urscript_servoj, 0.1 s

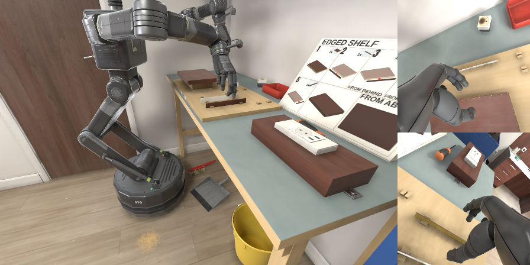R joints 96 38 -102 92 -118 101 -57, 538 -276 933, 0 0 -100, 34 -94 0, 76, tips 17 -2 125, 20 100 125, 5 79 123, -10 40 66, -21 39 60. L joints 105 22 -92 81 90 -97 99, 519 78 1042, -32 -27 -91, -68 -60 42, 43, tips 15 -18 125, 23 -75 125, 6 -75 125, -10 -40 66, -21 -39 60. Torso joints 288. Base. Camera 477 -1009 1147, -8 87 -49, 100 7 -3
servoj([1.6798, 0.6659, -1.7824, 1.6091, -2.0641, 1.7620, -0.9922]) # right
rq_move(52) # right
set_thumb([0.017, -0.002, 0.125]) # right
set_index([0.020, 0.100, 0.125]) # right
set_middle([0.005, 0.079, 0.123]) # right
set_ring([-0.010, 0.040, 0.066]) # right
set_little([-0.021, 0.039, 0.060]) # right
servoj([1.8406, 0.3894, -1.6078, 1.4134, 1.5625, -1.6880, 1.7222]) # left
rq_move(142) # left
set_thumb([0.015, -0.018, 0.125]) # left
set_index([0.023, -0.075, 0.125]) # left
set_middle([0.006, -0.075, 0.125]) # left
set_ring([-0.010, -0.040, 0.066]) # left
set_little([-0.021, -0.039, 0.060]) # left
set_torso([0.288])
set_base([0.000, 0.000, 0.0000])

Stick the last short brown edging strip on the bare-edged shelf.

rq_move(0) # right
set_thumb([0.016, -0.011, 0.123]) # right
set_index([0.024, 0.106, 0.124]) # right
set_middle([0.007, 0.101, 0.124]) # right
rq_move(143) # left
set_ring([-0.010, -0.040, 0.065]) # left
set_base([0.000, 0.000, -0.0002])
